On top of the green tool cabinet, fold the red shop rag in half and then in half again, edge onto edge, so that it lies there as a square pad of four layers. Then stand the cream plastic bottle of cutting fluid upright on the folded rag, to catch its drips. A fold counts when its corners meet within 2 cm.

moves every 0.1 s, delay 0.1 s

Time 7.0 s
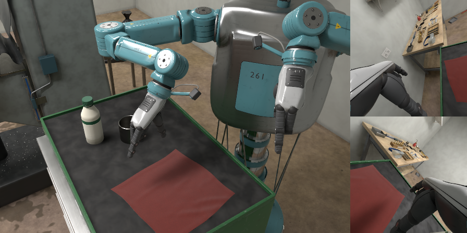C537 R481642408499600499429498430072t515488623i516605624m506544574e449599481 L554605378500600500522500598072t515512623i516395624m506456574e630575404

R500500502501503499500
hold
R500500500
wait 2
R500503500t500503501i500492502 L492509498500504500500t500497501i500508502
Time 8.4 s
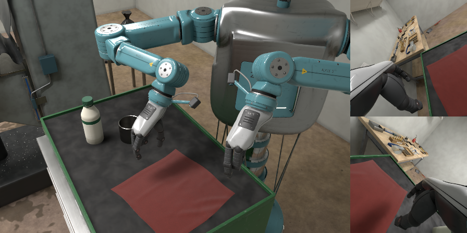C537 R481649409500600500427500432037t515509625i516578625m506544574e450602480 L531628373501600501553499585037t515491625i516422625m506456574e616590404

R500511500t500510500i500495500 L472543494499514501500t500490500i500505500e478519508
R500510500t500509500i500497500 L480542496500511501500t500491500i500503500e482523507
R500509500t500501499i500495499 L486538496500508501500t500499499i500505499
R500506500t501511497i501484496m500500498 L490530497500506501500t501489497i501516496m500500498
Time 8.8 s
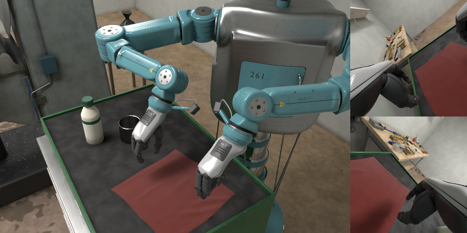C537 R481654409500600500427500432022t515520625i516571625m506544574e450603480 L519646371501600501568499573022t515480625i516429625m506456574e607598408

R500505500t500503500i499499500m500499500 L493522499499504501500t500497500i500501500m500501500
Rt500510499i500494499m500500499 L496512500499503500500t500490499i500506499m500500499
Rt499497501i499508502m500500501 L498504499500501500500t499503501i499492502m500500501
Rt499498501 Lt499502501
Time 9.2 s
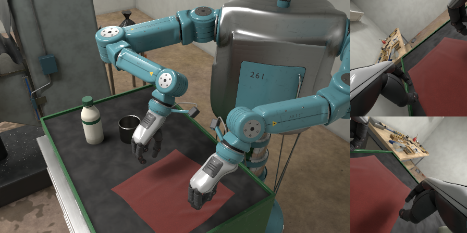C537 R481656408500600500427500432012t516526624i516564624m506543574e450604480 L516656370500600500573500568012t516474624i516436624m506457574e603604410

hold
hold
R499508501 L500508500
R498516501 L499516500
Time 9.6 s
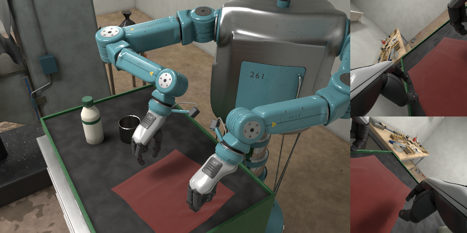C537 R481656408500600500427500432017t515524625i515569625m506544574e450604480 L516656370500600500573500568017t515476625i515431625m506456574e603604410

R498519500 L499519500
R499518500 L499517500
R499514500 L500514500
R500510500 L500510500
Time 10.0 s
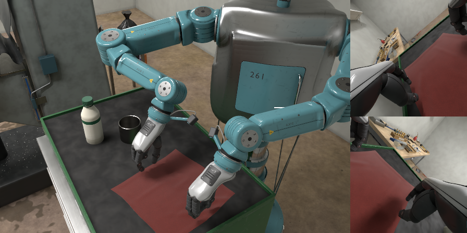C537 R480663409500600500427500432017t515524625i515569625m506544574e450607481 L516663370500600500573500568017t515476625i515431625m506456574e602608411

R500505500
L500502499
hold
hold
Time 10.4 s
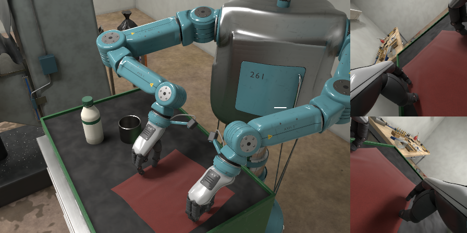C537 R480666409500600500427500432017t515524625i515569625m506544574e450608481 L516666370500600500573500568017t515476625i515431625m506456574e601609412

hold
R500501500 L500501501
R500502500 L500502500
R500503500 L500503500
R500503500 L500503500
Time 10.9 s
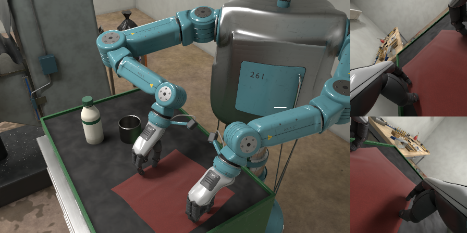C537 R480667409500600500427500432017t515524625i515569625m506544574e450608481 L516667370500600500573500568017t515476625i515431625m506456574e601609412

R500503500 L500503500
R500503500 L500503500
Rt501501500
Lt501499500
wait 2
Rt501506500i500495500 Lt501494500i500505500
hold
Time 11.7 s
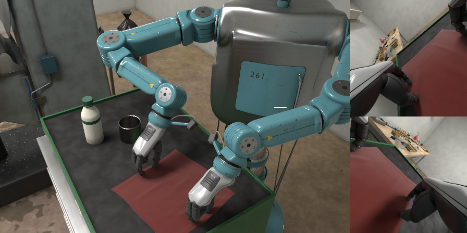C537 R480667409500600500427500432017t515525625i515569625m506544574e450608481 L516667370500600500573500568017t515475625i515431625m506456574e601610412

Ri500495500 Lt500494500
Rt500505500i500495500 Lt500495500i500505500
Rt500505500i500495500 Lt500495500i500505500
Rt500505500i501494500 Lt500495500i500505500
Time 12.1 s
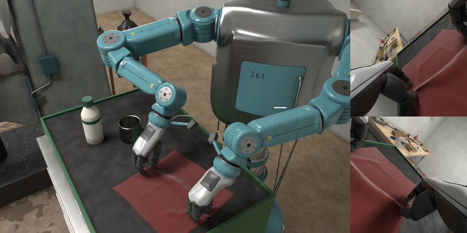C537 R480667409500600500427500432009t515530625i515564626m506544574e450608481 L516667370500600500573500568009t515470625i515436625m506456574e601610412

Rt500505500i501494500 Lt500495500i501506500
Rt500506500i501494500 Lt500495500i501506500
Rt500506500i500494500 Lt500495500i501506500
Rt500506500i500494500 Lt500494500i501506500
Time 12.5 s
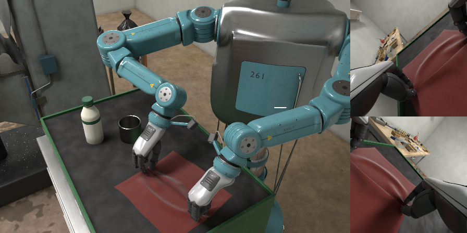C537 R480667409500600500427500432001t515535625i516558626m506544574e450608481 L516667370500600500573500568000t515464625i516442626m506456574e601610412

Rt500506499i501493499 Lt500494499i501506499
Rt500507499i501493498 L500502500t500493500i501506499
Rt500507499i501493498 Lt500493499i501507498
R499502500t500505500i500497499 L500503499i500502499
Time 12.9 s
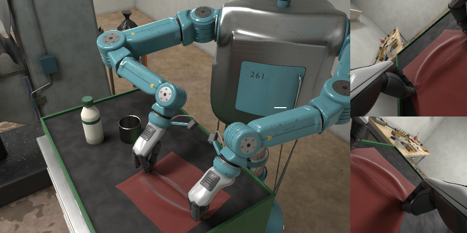C537 R480667409500600500427500432000t515540625i517552626m506544574e450608481 L516667370500600500573500568000t515460625i517446626m506456574e601610412

Rt501505498i501495499 Lt500495498i500505499
R499503500t501509497i502490497m500500497 Lt500491496i501509497m500500498
Rt501512495i502487495 Lt501488495i502514495m500500497
Rm500500497 Lt501487495m500500497
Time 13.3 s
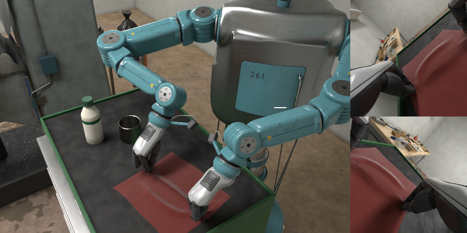C537 R480667409500600500427500432000t515541625i517551626m506544574e450608481 L516667370500600500573500568000t515458625i516447626m506456574e601610412

Rm500500497 Lt501489496m500500497
R499503500m500500497 L500503500m500500497
Rm500500497 Lm500500497
Rm500500497 Lm500500497
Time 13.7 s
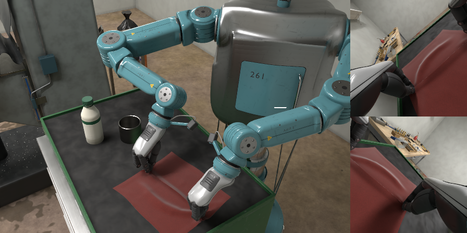C537 R480667409500600500427500432000t514542625i517551625m506544569e450608481 L516667370500600500573500568000t514457624i516448626m506456569e601610412

Rm500500497 Lm500500497
Rm500500497 Lm500500497
Rm500500497 Lm500500497
Lm500500497
Rm500501498 Lm500499498
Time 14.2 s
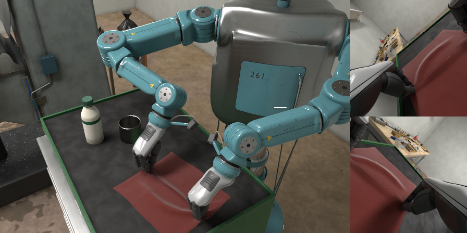C537 R480667409500600500427500432000t514542625i517551625m506544565e450608481 L515667370500600500573500568000t514457624i516448626m506456565e601610412

Lm500499498
hold
hold
R499501500501501500500t502509497i502491497 L500500500t502492497i502509497m500500501
R499498500t501496499i500504500m500499504 L500497500500501499500t501504500i500497500m500501505
